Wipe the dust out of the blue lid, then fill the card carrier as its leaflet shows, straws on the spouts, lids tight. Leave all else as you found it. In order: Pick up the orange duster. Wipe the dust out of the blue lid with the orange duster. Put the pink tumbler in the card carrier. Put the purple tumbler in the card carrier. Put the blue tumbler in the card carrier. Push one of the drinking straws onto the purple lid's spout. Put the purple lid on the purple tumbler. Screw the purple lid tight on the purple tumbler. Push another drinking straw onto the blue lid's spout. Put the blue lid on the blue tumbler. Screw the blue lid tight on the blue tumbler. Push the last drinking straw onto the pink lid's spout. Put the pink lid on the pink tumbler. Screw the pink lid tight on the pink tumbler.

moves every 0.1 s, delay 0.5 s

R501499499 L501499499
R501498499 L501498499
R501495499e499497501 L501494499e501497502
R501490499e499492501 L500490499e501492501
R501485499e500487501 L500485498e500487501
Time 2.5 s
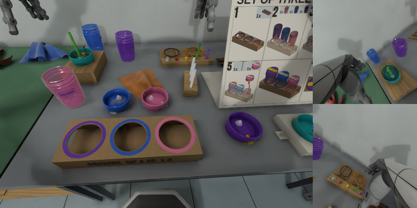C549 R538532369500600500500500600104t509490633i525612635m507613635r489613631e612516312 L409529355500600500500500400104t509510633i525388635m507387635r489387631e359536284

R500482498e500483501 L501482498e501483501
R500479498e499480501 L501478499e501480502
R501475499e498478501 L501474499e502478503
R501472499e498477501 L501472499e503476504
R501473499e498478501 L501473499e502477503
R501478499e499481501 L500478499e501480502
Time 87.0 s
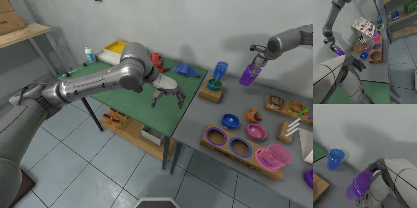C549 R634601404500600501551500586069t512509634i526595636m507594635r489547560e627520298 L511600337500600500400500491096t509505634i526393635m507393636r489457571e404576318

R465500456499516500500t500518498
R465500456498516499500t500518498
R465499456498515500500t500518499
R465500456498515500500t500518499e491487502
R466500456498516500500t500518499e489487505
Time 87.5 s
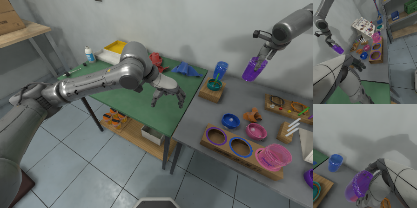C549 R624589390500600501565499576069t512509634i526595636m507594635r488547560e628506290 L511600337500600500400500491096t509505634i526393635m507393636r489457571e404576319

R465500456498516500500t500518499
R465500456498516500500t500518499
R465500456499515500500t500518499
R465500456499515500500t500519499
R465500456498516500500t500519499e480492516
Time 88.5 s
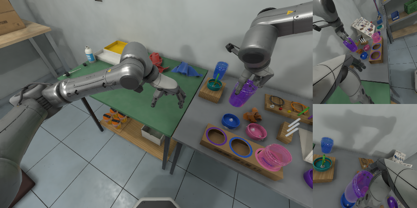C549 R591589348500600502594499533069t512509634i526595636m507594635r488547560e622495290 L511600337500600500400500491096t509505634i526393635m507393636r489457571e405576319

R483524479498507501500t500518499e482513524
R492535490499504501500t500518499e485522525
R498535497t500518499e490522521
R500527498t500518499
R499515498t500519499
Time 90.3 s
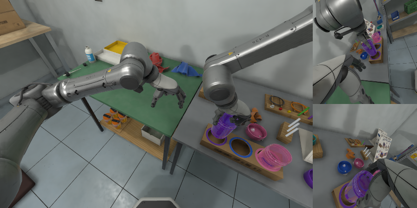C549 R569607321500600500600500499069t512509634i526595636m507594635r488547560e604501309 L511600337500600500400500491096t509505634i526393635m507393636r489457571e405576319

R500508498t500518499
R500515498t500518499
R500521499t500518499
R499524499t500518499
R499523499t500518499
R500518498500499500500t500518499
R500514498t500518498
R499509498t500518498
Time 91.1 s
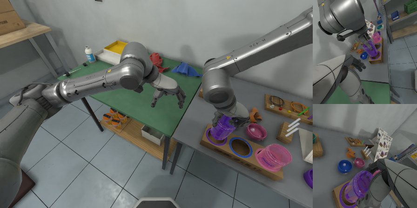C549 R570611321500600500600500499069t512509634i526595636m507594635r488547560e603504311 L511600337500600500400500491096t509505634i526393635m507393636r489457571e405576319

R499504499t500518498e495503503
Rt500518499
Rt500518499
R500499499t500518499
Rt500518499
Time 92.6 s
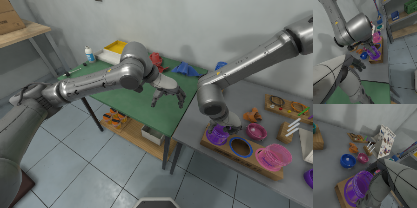C549 R569623321500600500600500499073t511507634i526596636m507596635r488547560e600512317 L511600337500600500400500491096t509505634i526393635m507393636r489457571e405576319

R500498499m500505500r500498507
R500494499i499500500
R500487498r500500503
R499478498500499500500i500499500
R499469499
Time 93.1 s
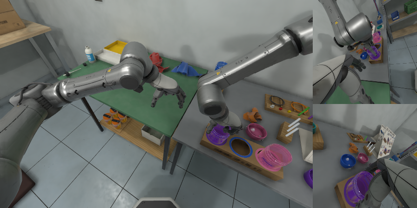C549 R569623321500600500600500499093t510497634i526607636m507605635r489544566e600512317 L511600337500600500400500491096t509505634i526393635m507393636r489457571e405576319

R500462499
R500459499
R500465499e506477484
R499474499
R499486499
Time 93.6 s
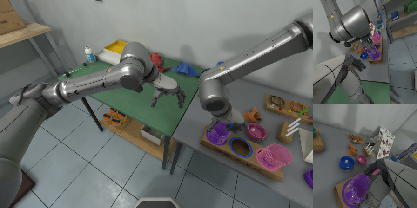C549 R569617320500600500600500500096t509495634i525607636m507607635r489544571e601509315 L511600337500600500400500491096t509505634i526393635m507393636r489457571e405576319

R499495499
hold
hold
B501500501
B506503505
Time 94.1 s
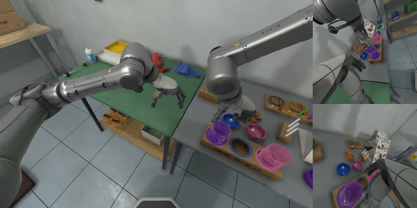C549 R569600321500600500600500500096t509495634i525607636m507607635r489544571e606497306 L511600337500600500400500491096t509505634i526393635m507393636r489457571e405576319

B516509514
B526515525
B536521534
B543525540
B547527543
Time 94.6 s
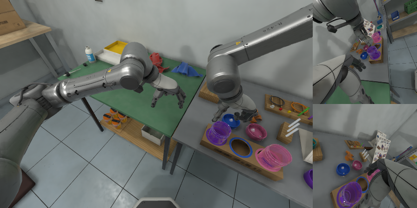C549 R569600321500600500600500500096t509495634i525607636m507607635r489544571e606496305 L511600337500600500400500491096t509505634i526393635m507393636r489457571e405576319

B546527544
B543526541
B538522536
R500498497 B530517529
B520511519
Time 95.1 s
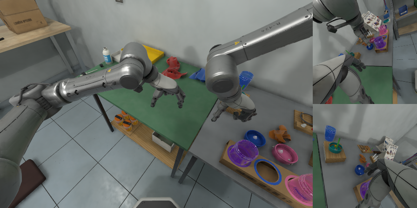C549 R569600321500600500600500500096t509495634i525607636m507607635r489544571e608496301 L511600337500600500400500491096t509505634i526393635m507393636r489457571e407576317

hold
hold
hold
R510499503m500501500 B500500500
R518500511500501500500
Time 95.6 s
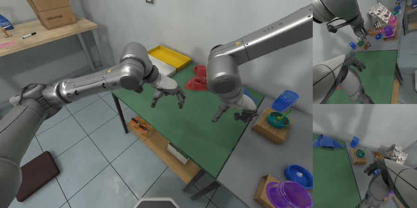C549 R570600320500600499600500500096t509495634i525607636m507607635r489544571e607496304 L511600336500600499400500491096t509505634i526393635m507393636r489457571e406576317

R532500516500503500500
R544500517500503500500
R551499518500503500500
R553499519501503499500e534514474
R552499521501504499500
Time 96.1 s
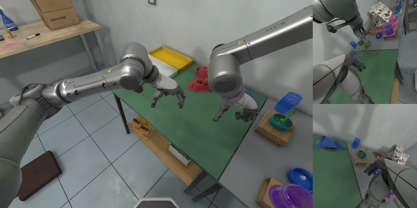C549 R573600323500600500600500499096t509495634i525607636m507607635r489544571e609496303 L511600337500600500400500491096t509505634i526393635m507393636r489457571e405576319

R552499521501504499500
R551499522501503499500
R551499521501503499500e518515484
R551498520501504499500
R552498520501504499500
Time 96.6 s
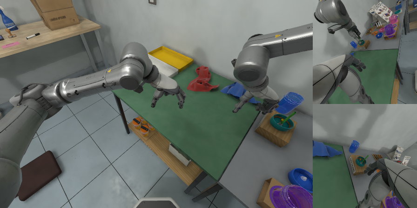C549 R599600333499600499600500493096t509495634i525607636m507608635r489544571e627502289 L511600337500600500400500491096t509505634i526393635m507393636r489457571e404576319

R551498521501503500500
R550498521501503500500
R551498521502503499500
R551498522502503499500e498507509
R551498521501503499500
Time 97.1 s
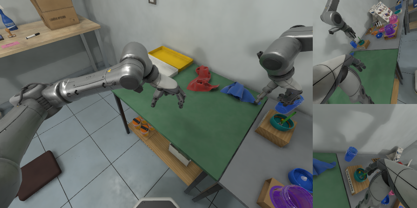C549 R626600344500600499599500486096t509495634i525607636m507608635r489544571e635507281 L511600337500600500400500491096t509505634i526393635m507393636r489457571e404576319

R550498521501503499500
R550499521502503499500
R549500521502503499500
R544505519501503499500
R536510516501503498500
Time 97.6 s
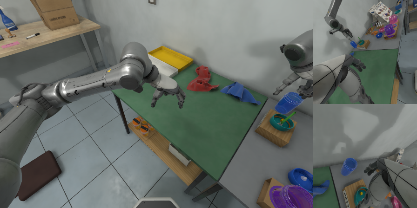C549 R651600354499600499598501481096t509495634i525607636m507608635r489544571e636511281 L511600337500600500400500491096t509505634i526393635m507393636r489457571e404576319

R521515510
R508516504
R500510501
hold
R498499499
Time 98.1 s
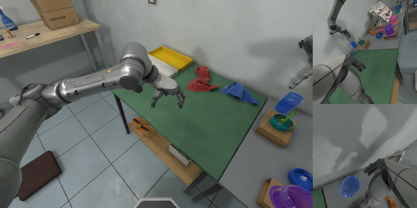C549 R677602365498600499597501475096t509495634i525607636m507608635r489544571e634520289 L511600337500600500400500491096t509505634i526393635m507393636r489457571e404576319

R499499499501500500500
R499499499
R498499499
R498503499
R498509499
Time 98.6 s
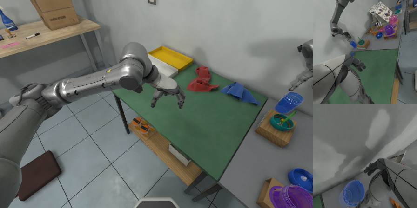C549 R681607367500600500597500475096t509495634i525607636m507608635r489544571e632526294 L511600337500600500400500491096t509505634i526393635m507393636r489457571e404576319

R497517500
R497524500
R497527500
R497526499
R497520499
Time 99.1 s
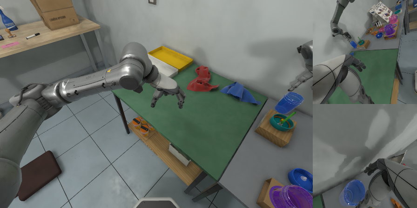C549 R681609367500600500597500475096t509495634i525607636m507608635r489544571e632526294 L511600337500600500400500491096t509505634i526393635m507393636r489457571e404576319

R498513499
R498506499
hold
hold
R499498498
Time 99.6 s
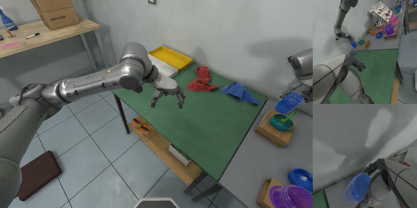C549 R680623368500600500597500474096t509495634i525607636m507608635r489544571e631535297 L511600337500600500400500491096t509505634i526393635m507393636r489457571e404576318

Rt500502500i500499500m500498500
Rt501505500i500496500m500495500
Rt501508500i500492500m500491500
Rt502510500i500490500m500490500
Rt502510500i500490500m500489500
Rt502510500i500490500m500490500
Rt500504500i500499500m500498500
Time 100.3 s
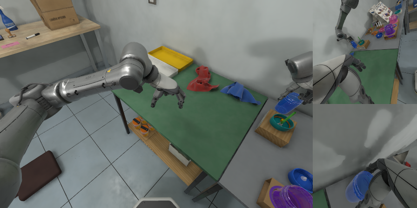C549 R680625368500600500597500474092t510497634i525606636m507606635r489544571e631536298 L511600337500600500400500491096t509505634i526393635m507393636r489457571e404576319

Rt500511500i500498500m500497499r500500498
Rt501519499i500495500m500494499r500500497
Rt501518499m500492499r500500497
Rt501518499i499490500m500489499r500500497
Rt501518499r500500497
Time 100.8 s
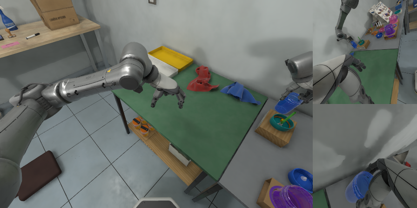C549 R680625368500600500597500474072t511506634i525594636m507594636r489544571e631536298 L511600337500600500400500491096t509505634i526393635m507393636r489457571e404576318

Rt501518499r500500497
Rt501518499r500501497
Rt501518499r500501497
Rt501518499r500501497
Rt501518499r500501497
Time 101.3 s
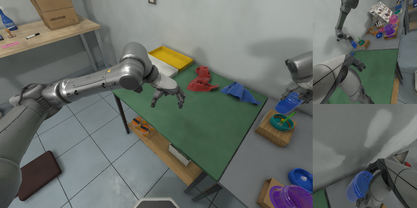C549 R680625368500600500597500475070t512508634i526595636m507595635r489544566e631536298 L511600337500600500400500491096t509505634i526393635m507393636r489457571e404576318

R498497499t501518499
Rt501518499r500501499
Rt501518499r500501499
Rt501518499
Rt501518499
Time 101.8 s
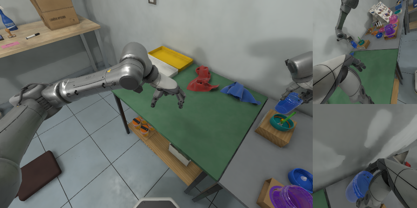C549 R680625368500600500597500475070t512508634i526595636m507595635r489545562e631536298 L511600337500600500400500491096t509505634i526393635m507393636r489457571e404576318

Rt501518499
R499495498t501518499
R499490498t501518499
R498481499t501518499
R498472499t501518499
R499463498t501518499
R499455498t501518499e499479497
R499451499t501518499e497477497
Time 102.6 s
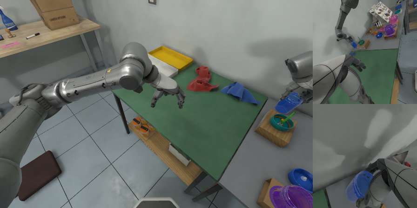C549 R680624368500600501597500474070t512508634i526595636m507595635r489546560e631535297 L511600337500600500400500491096t509505634i526393635m507393636r489457571e404576318

R498449499t501518499
R498455498t501518499
R499467498t501518499
R499480499t501518499
Rt501518499
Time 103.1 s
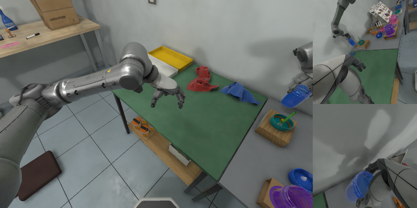C549 R680609368500600501597500475070t512508634i526595636m507595635r489546560e632527294 L511600337500600500400500491096t509505634i526393635m507393636r489457571e404576318

R499497499t501518499
Rt501518499
Rt501518499
Rt501518499 B497502498
Rt501518499 B489506491
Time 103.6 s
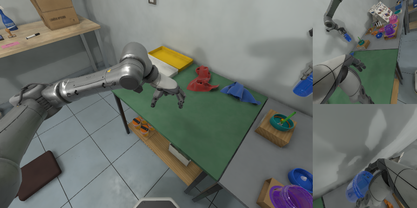C549 R680590368500600501597501475070t512508634i526595636m507595635r489546560e632517291 L511600337500600500400500491096t509505634i526393635m507393636r489457571e404576319

Rt501518499 B476512482
Rt501518499 B464517473
Rt501518499 B454523466
Rt501518499 B447527461
Rt501518499 B444528458
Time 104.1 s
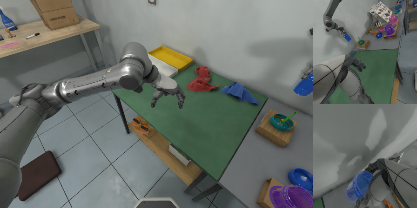C549 R680590368500600500597500475070t512508634i526595636m507595635r489546560e632517291 L511600337500600500400500491096t509505634i526393635m507393636r489457571e404576318

Rt500518499 B445528458
Rt500518499 B448527461
Rt500518499 B454523465
Rt500518499 B463518472
Rt500518499 B475512481
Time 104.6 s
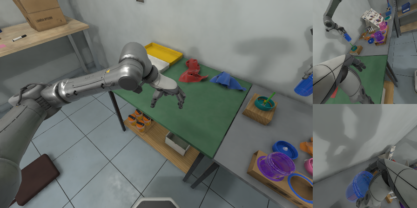C549 R680589367500600501597500474070t512508634i526595636m507595635r489546560e632517290 L510600336500600500400500491096t509505634i526393635m507393636r489457571e403576318

Rt500518499 B488506491
Rt500518499
Rt500518499
Rt500518499
Rt500519499
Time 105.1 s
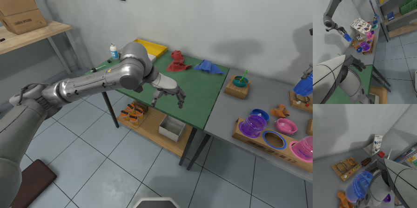C549 R680589369500600501597501475070t512508634i526595636m507595635r489546560e632518292 L511600338500600500400500491096t509505634i526393635m507393636r489457571e405577320

Rt500519499
Rt500518499
Rt500518499
Rt500519499
Rt500519499
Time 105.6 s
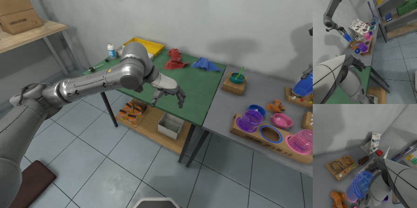C549 R680590368500600500597500475070t512508634i526595636m507595635r489546560e632517290 L511600337500600500400500491096t509505634i526393635m507393636r489457571e404576318

Rt500519499
R496497495500499500500t500519499
R490498490500497500500t500519499
R482498483500494500500t500519499
R473498474500490500500t500519499
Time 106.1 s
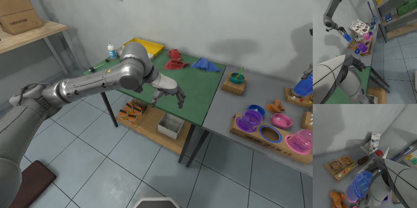C549 R680590368500600500597500475070t512508634i526595636m507595635r489546560e632517291 L511600337500600500400500491096t509505634i526393635m507393636r489457571e404576318

R466498467500488500500t500519499
R462498463500487500500t500519499
R460498462499486501500t500519499
R460499462499486501500t500519499
R461499462499486501500t500519499
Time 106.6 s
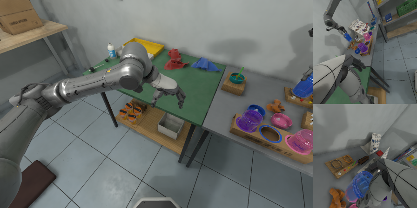C549 R675589363500600500598500481070t512508634i526595636m507595635r489546560e636512282 L511600337500600500400500491096t509505634i526393635m507393636r489457571e404576318

R461499462499486501500t500519499
R461499462499486501500t500519499
R460499463499486501500t500519499
R464503466499487501500t500519499
R472512473499490501500t500519499
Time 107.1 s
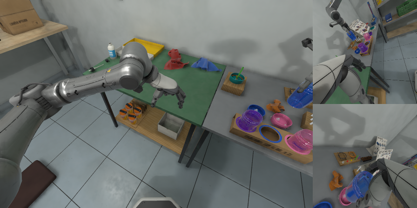C549 R657589347501600501600499503070t512508634i526595636m507595635r489546560e643509263 L511600337500600500400500491096t509505634i526393635m507393636r489457571e404576319

R481522481498493501500t500519499
R490532490t500519499
R496534497t500519499
R498527499500500500500t500519499
R499516498t500519499
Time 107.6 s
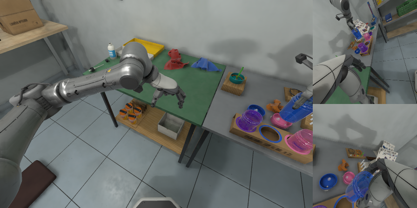C549 R636591327500600502595499530070t512508634i526595636m507595635r489546560e649514244 L511600337500600500400500491096t509505634i526393635m507393636r489457571e404576319

R499506497t500519499
R499500498t500519499
Rt500519499
Rt500519499
Rt500519499
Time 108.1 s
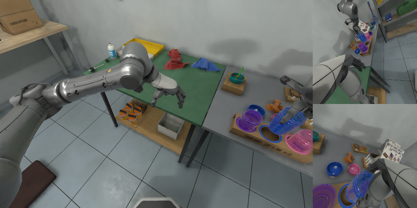C549 R633605324500600500594500534070t512508634i526595636m507595635r489546560e648514248 L511600337500600500400500491096t509505634i526393635m507393636r489457571e404576319

Rt500519499
R500499499t500519499
Rt500519499
Rt500519499
Rt500519499
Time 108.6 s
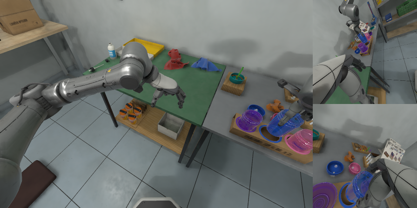C549 R633607323500600500594500534070t512508634i526595636m507595635r489546560e648514249 L511600337500600500400500491096t509505634i526393635m507393636r489457571e404576319

Rt500519499
Rt500519499
R499502499t500519499
R499507499t500519499
R499514499t500518499
R499519499t500518499
R499522499t500519499
R499523499t500519499
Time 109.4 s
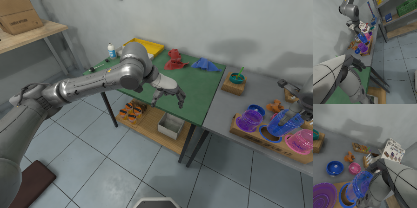C549 R633608324500600500594500534070t512508634i526595636m507595635r489546560e648514250 L511600337500600500400500491096t509505634i526393635m507393636r489457571e404576319

R499520499t500519499
R499515498t500519499
R499509498t500519499
R499504499t500519499
R499501499t500519499
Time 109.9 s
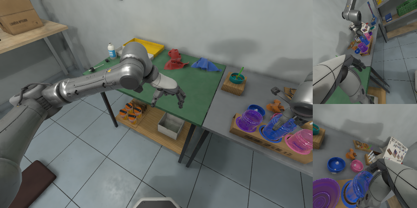C549 R633617324500600500594500534070t512508634i526595636m507595635r489546560e648515255 L511600337500600500400500491096t509505634i526393635m507393636r489457571e404576319

Rt500519499
R499499499t500519499
Rt500519499
Rt500516499i499492500m500492499
Rt500507500i499497500m500496500
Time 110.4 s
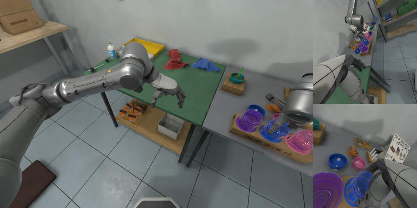C549 R633624324500600500594500534070t512508634i526595636m507595635r489546560e647517260 L511600337500600500400500491096t509505634i526393635m507393636r489457571e404576319

Rt500499500i500501500m500501500
hold
Ri500501500m500501500
Rt500499500i500501500m500501500
Rt500498500i500502500m500502500
Rt499493500i500506500m500506500r500499502
Rt499491500i500509500m500508500r500499506
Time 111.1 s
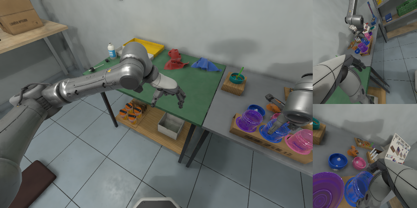C549 R633624324500600500594500534073t511506634i526596636m507596635r489546560e647517260 L511600337500600500400500491096t509505634i526393635m507393636r489457571e404576319

Rt499491500i500509500m500508500r500499507
Ri500505500r500499506
R499494499r500499505
R499488499r500498504
R499479499r500499503
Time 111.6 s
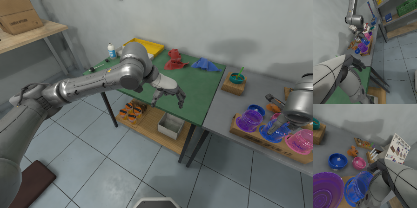C549 R633624324500600500594500534086t510500634i526602636m507602635r489545562e647517260 L511600337500600500400500491096t509505634i526393635m507393636r489457571e404576319

R499471499
R499463499
R499458499
R499462499
R499471499
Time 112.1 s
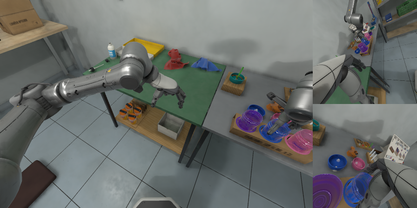C549 R633621323500600500594500534096t509495634i526607636m507607635r489543570e647516259 L511600337500600500400500491096t509505634i526393635m507393636r489457571e404576319

R499484499
R499493500
hold
hold
hold
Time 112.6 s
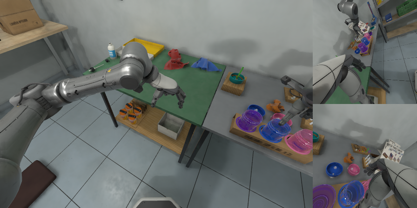C549 R633601324500600500594500534096t509495634i526607636m507607635r489543571e649514246 L511600337500600500400500491096t509505634i526393635m507393636r489457571e404576319

B501500496
B503499489
B505498479
B507498470
B509497461
B512496452
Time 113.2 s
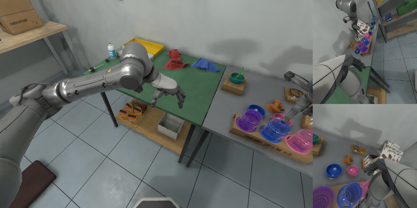C549 R633600324500600500594500534096t509495634i526607636m507607635r489543571e649514245 L511600337500600500400500491096t509505634i526393635m507393636r489457571e405576319

B514495444
R499499499 B515495437
B516494431
B518493426
B519493421
